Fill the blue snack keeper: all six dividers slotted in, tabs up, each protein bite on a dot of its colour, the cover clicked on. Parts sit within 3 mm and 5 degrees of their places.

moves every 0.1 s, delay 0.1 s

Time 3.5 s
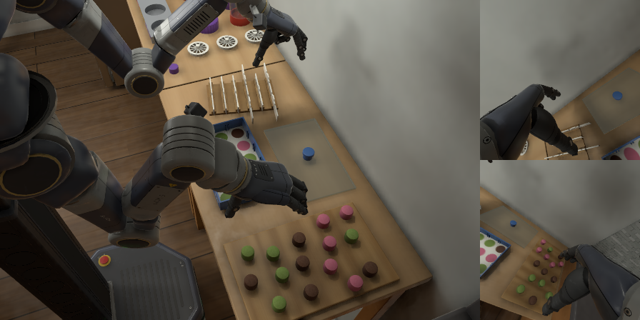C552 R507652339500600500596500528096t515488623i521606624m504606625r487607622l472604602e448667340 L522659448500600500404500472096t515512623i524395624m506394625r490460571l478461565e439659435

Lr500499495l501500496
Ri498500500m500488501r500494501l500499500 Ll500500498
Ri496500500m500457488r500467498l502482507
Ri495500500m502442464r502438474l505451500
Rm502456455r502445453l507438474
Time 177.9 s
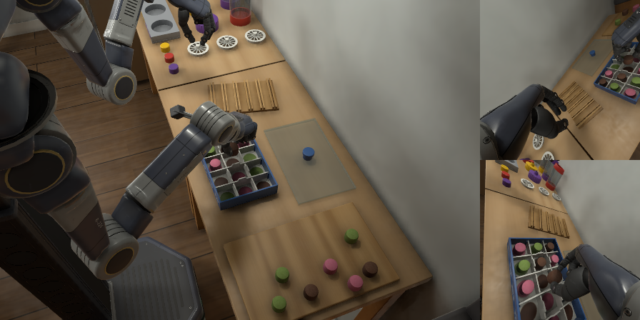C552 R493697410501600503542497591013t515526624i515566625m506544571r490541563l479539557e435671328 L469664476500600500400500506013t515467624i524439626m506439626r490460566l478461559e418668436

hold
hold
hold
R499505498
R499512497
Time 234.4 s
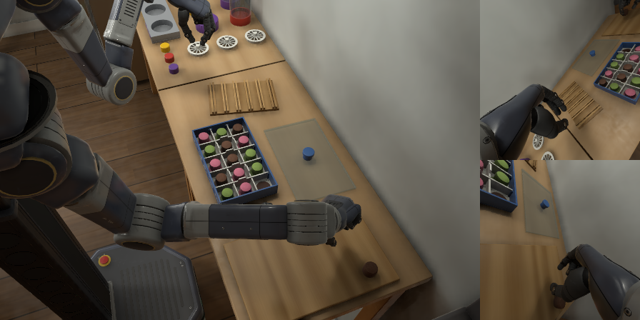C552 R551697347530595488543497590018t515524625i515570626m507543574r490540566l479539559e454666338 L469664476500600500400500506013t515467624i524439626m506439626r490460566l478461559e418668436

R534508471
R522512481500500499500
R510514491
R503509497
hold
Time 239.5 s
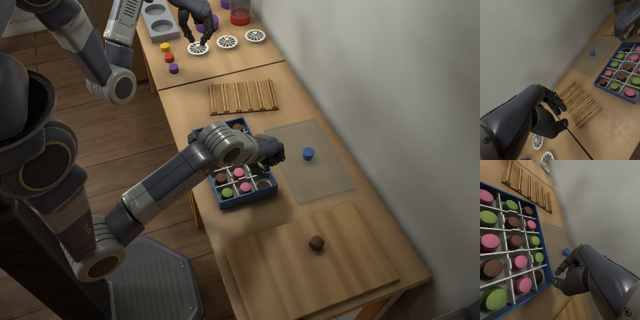C552 R513696390524597490552496585003t515533624i516559626m506543573r490540565l479539559e430671327 L469664476500600500400500506013t515467624i524439626m506439626r490460566l478461559e418668436

R515494478510524513500i499511499
R516496475512525512500
R515499474513525511500
R515499475513526510500
R515500474514526508500
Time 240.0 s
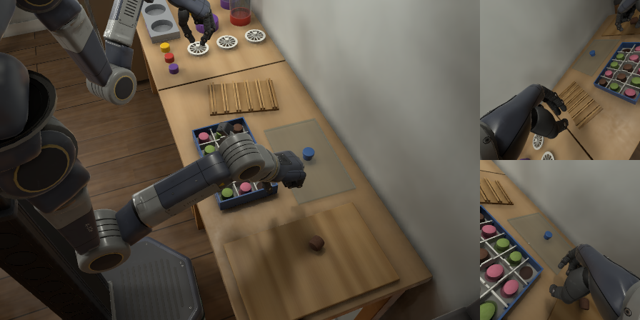C552 R520694377499600506586497551023t515521624i515574625m506543574r490540566l479539559e432670331 L469664476500600500400500506013t515467624i524439626m506439626r490460566l478461559e418668436

R514500474515525506500
R513500474516525505500
R513500474517526503500
R513501474517526501500
R512502474516526500500
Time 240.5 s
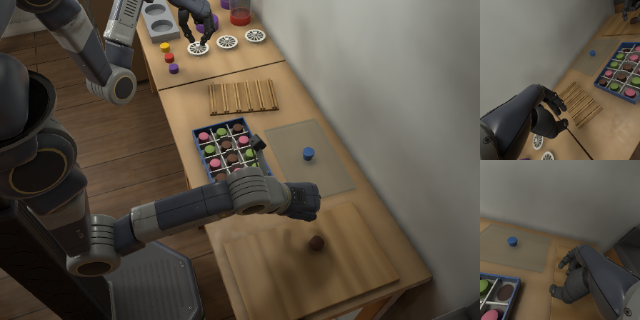C552 R528694365500593537600498503023t515520624i515574625m506543574r490540566l479539559e430671328 L469664476500600500400500506013t515467624i524439626m506439626r490460566l478461559e418668436

R511503475516525498500
R511505476516525496500
R511507476516526495500
R510509477516526494500
R507513481514524492500
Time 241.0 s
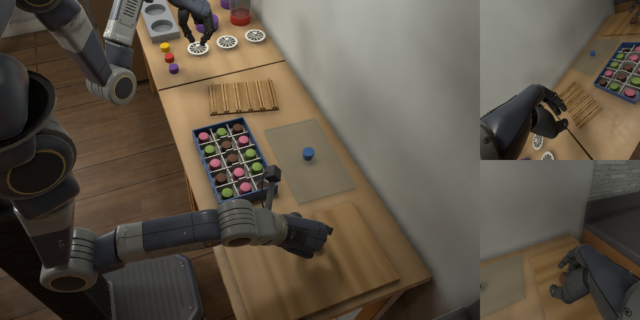C552 R536696352529577557590499455023t515520624i515574625m506543574r490540566l479539559e422670322 L469664476500600500400500506013t515467624i524439626m506439626r490460566l478461559e418668436

R505516487512522492500
R502514494509516494500
R500510498506511495500
hold
R499501499501502499500
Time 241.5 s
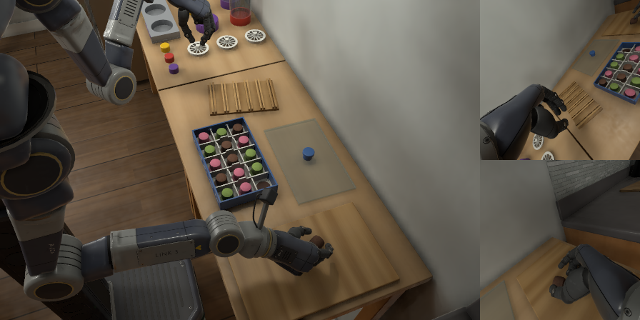C552 R539703347555562556572500430023t515520624i515574625m506543574r490540566l479539559e416669318 L469664476500600500400500506013t515467624i524439626m506439626r490460566l478461559e418668436

hold
hold
R500507501
R500514502
R500515501
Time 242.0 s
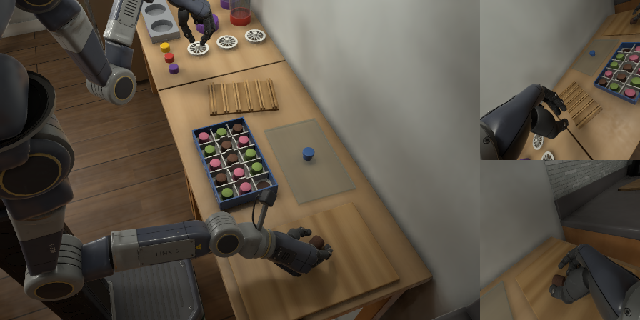C552 R539705348555562556571500430023t515520624i515574625m506543574r490540566l479539559e416669318 L469664476500600500400500506013t515467624i524439626m506439626r490460566l478461559e418668436

R500513500
R499507500
hold
hold
Rt500506500i500496500
hold
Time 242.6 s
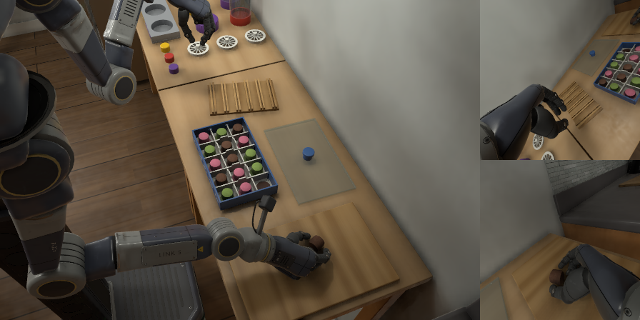C552 R539710348555562556571500430023t515520624i515574625m506543574r490540566l479539559e417669319 L469664476500600500400500506013t515467624i524439626m506439626r490460566l478461559e418668436

Rt500506500i500496500
Rt500505500i500496500
Rt500504500i500496500
Rt500504500i500496500
Rt500502499i500498499
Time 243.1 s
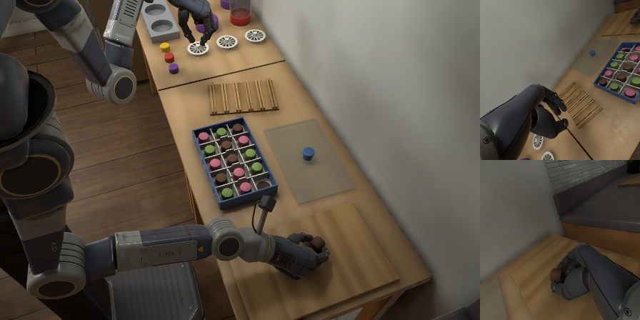C552 R539710348555562556571500430013t515528625i515569625m506543574r490540566l479539559e417669319 L469664476500600500400500506013t515467624i524439626m506439626r490460566l478461559e418668436

Rt501506498i501494498m500500498r500501498l500500498
R499494500m500500497r500500497
R499485500t501507498i501494499l501500497
R500480499499499501500m500500497r500500497
R500480499497497503500i500494499m500500497r500500497l501501498
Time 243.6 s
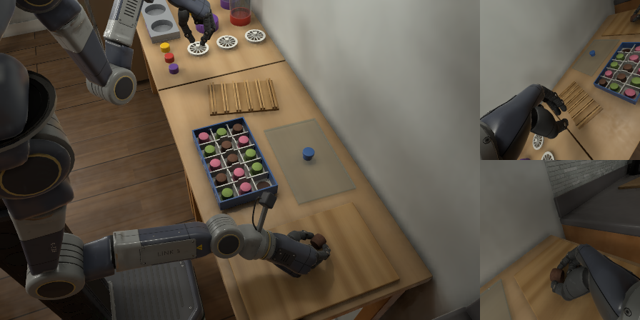C552 R539706348555562556571500430012t515529624i516569625m506543571r490540563l479539557e416669318 L469664476500600500400500506013t515467624i524439626m506439626r490460566l478461559e418668436

R501485499493494506500t500505499m500500497r500500497l500500498
R502492501487490511500m500500497r500500497l500500498
R502496502482486514500
R502496503479483514500m500500497r499501498l500501498
R502497503477483514500
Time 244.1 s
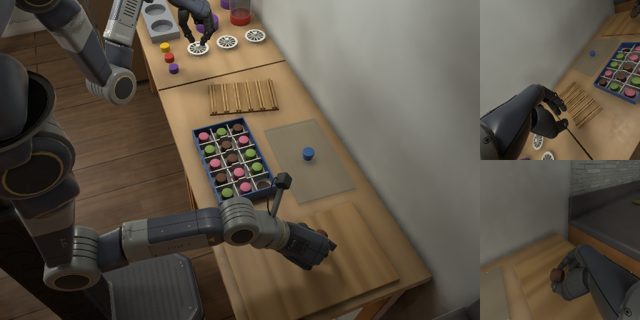C552 R540701348533582548583500444012t515529624i515568625m506543567r491540559l479540554e422670322 L469664476500600500400500506013t515467624i524439626m506439626r490460566l478461559e418668436

R502497503476484513500
R501498503476483511500t501506499m500501499r500502499l500501499
R501498503475483509500e522497520
R500499503474484507500
R500499505474484506500
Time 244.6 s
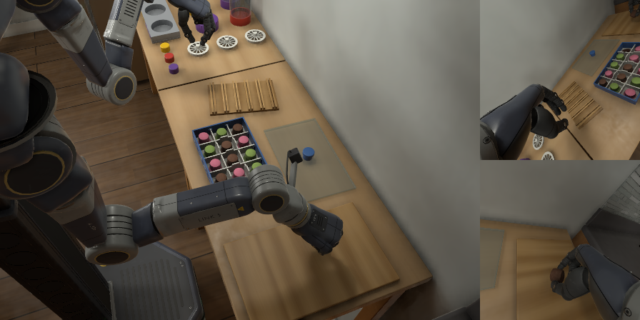C552 R540701349503599510596500473012t515529624i515568625m506544564r490542557l478541552e437670333 L469664476500600500400500506013t515467624i524439626m506439626r490460566l478461559e418668436

R500499504474484504500
R499500504473483502500
R498501504473483501500
R498502504474484499500
R498504503476485498500
